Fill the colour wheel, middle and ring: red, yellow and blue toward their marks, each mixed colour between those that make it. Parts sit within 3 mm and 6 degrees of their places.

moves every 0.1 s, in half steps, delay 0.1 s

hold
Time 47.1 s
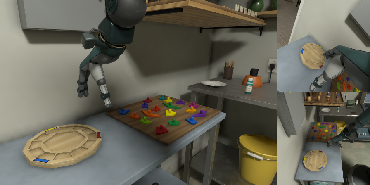C516 R471536363500600500430500571096t515488623i524605624m506606625e536419303

hold
Ri501500500
Ri502500500m501500500
Rm502500500
hold
hold
Ri501500500
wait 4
Re504504496
R500498500
Re509510492
Re510510490
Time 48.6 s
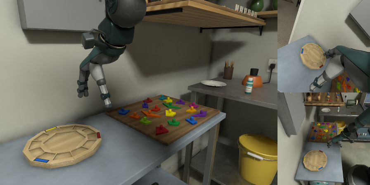C516 R471536363500600500430500571096t515488623i524605624m506606625e536419302

Re510514490
Re512514489
Re513518488
Re515520486
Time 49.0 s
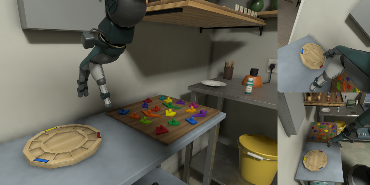C516 R471536363500600500430500571096t515488623i524605624m506606625e539423300

Re515522486
Re516524485
Re516526482
Re516530482
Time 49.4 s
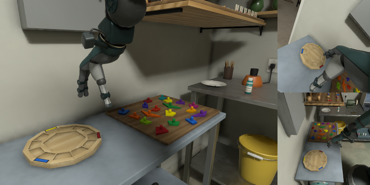C516 R471536363500600500430500571096t515488623i524605624m506606625e542428296

Re518532481
Re518534481
Re518536481
R500498500e518536481
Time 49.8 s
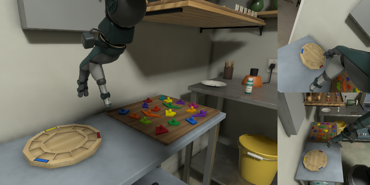C516 R471536363500600500430500571096t515488623i524605624m506606625e546434293

Re516538482
Re515538484
Re515538486
Re515538486
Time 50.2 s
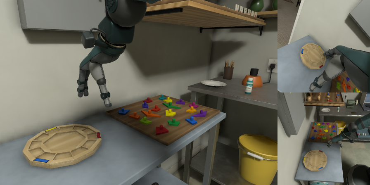C516 R471536363500600500430500571096t515488623i524605624m506606625e548440290

Re515540486
Re513542488
Re513542488
Re512542489
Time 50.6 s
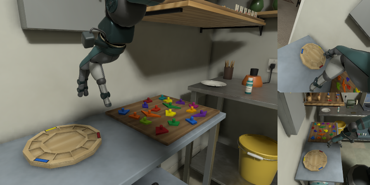C516 R471536363500600500430500571096t515488623i524605624m506606625e552451287

Re512542489
Re510542490
Re509542492
Re509542492
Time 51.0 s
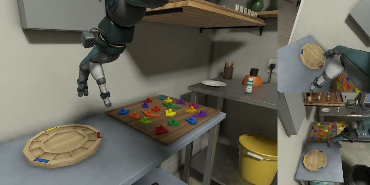C516 R471536363500600500430500571096t515488623i524605624m506606625e554459284

Re507542493
Re507542493
Re506542495
Re504542496
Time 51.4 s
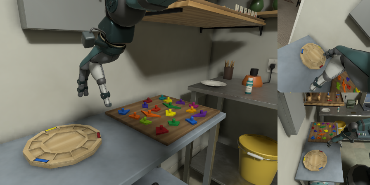C516 R471536363500600500430500571096t515488623i524605624m506606625e555468283

R500502500e504542496
Re504544496
Re503544497
Re503544497
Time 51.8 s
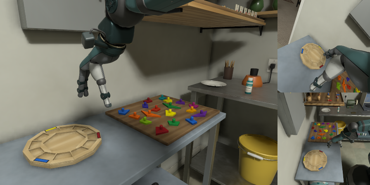C516 R471536363500600500430500571096t515488623i524605624m506606625e556477282

Re501538499
Re501532499
Re500526500
Re500524500
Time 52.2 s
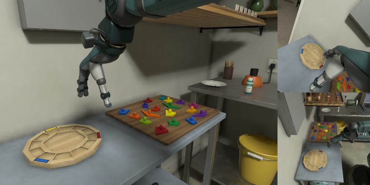C516 R471536363500600500430500571096t515488623i524605624m506606625e556482282

R500502500e500520500
Re500518500
hold
Re500510500
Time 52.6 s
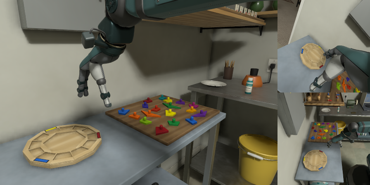C516 R471536363500600500430500571096t515488623i524605624m506606625e556486282

hold
hold
hold
hold
B500500499
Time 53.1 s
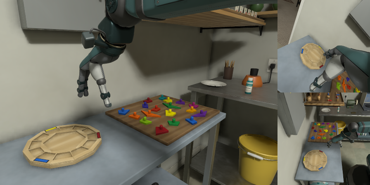C516 R471536363500600500430500571096t515488623i524605624m506606625e556488282

B500500494
B500500486
B500500476
R501500501 B500500467
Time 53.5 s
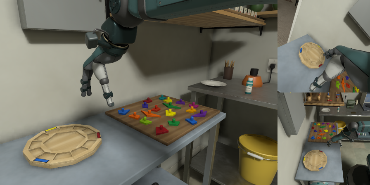C516 R475536366500600500432500573096t515488623i524605624m506606625e557488282

B500500458
R501500501 B500500451
B500500444
R501502501 B500500438
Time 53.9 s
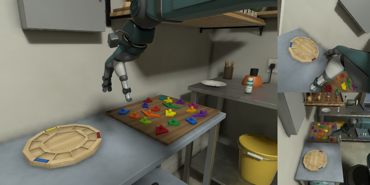C516 R489536379500600500443500582096t515488623i524605624m506606625e559488284

B500500431
B500500425
B500500421
B500500418
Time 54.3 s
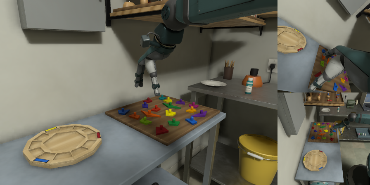C516 R515536394501600500461500592096t515488623i524605624m506606625e564488287

B500500415
R503500500 B500500413
B500500411
B500500412
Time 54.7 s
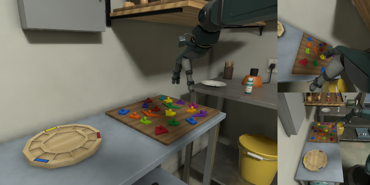C516 R548536404501600500484500599096t515488623i524605624m506606625e569488288

B500500412
B500500415
B500500417
B500500421
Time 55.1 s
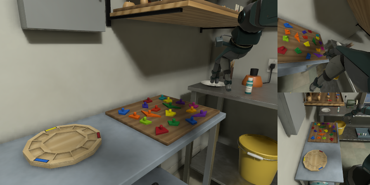C516 R578536406501600500506500600096t515488623i524605624m506606625e573488289

B500500426
R500498500 B500500431
B500500436
R500500500 B500500444
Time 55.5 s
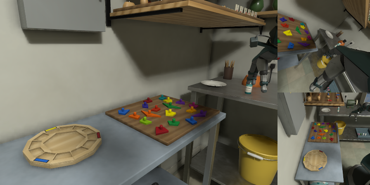C516 R610536401501600500528500596096t515488623i524605624m506606625e580488288

B500500451
B500500459
R500500500 B500500467
B500500476
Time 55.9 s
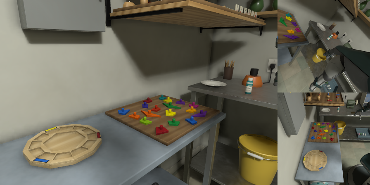C516 R626536396500600500540500592096t515488623i524605624m506606625e582488287

R499500501 B500500485
R499500501
B505500508
B513500525
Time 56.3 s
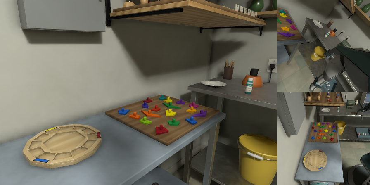C516 R629536395500600500542500591096t515488623i524605624m506606625e583488287

R499502501 B522501543
B528501558
R499498501 B533502567
R499500501 B536502572
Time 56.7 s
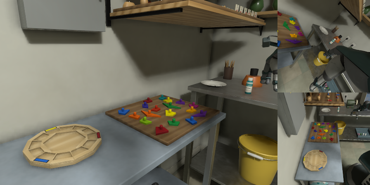C516 R613536412500600500528500596096t515488623i524605624m506606625e583488298

B536502571
B533502564
B527502553
R500498500 B519501537
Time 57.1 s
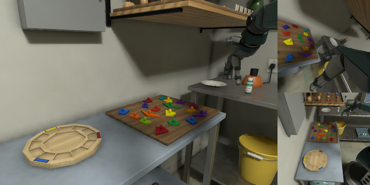C516 R589537429500600500510500600096t515488623i524605624m506606625e582488312

R501498499 B510500518
B503500505
R501500499 B501500501
B501500503
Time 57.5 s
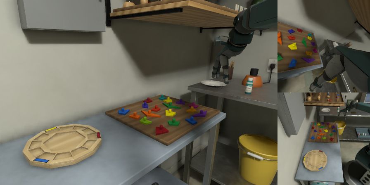C516 R585536432500600500506500600096t515488623i524605624m506606625e581488315

B502500505
B503500507
B504500508
B505500510
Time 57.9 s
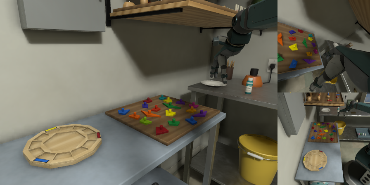C516 R583536434500600500505500600096t515488623i524605624m506606625e581488316

B506500511
B507500513
B507500514
B507500515
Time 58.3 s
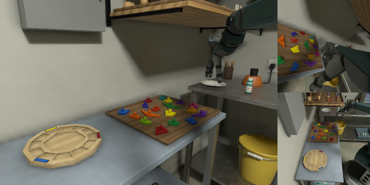C516 R578536436500600500501500600096t515488623i524605624m506606625e580488319

B508500515
B508500516
B509500517
B509500518
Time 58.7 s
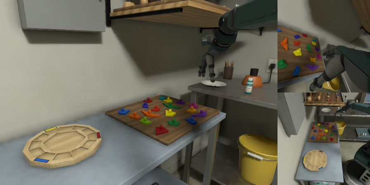C516 R572536439500600500497500600096t515488623i524605624m506606625e579488322

B509500518
B509500519
B510500519
B510500519
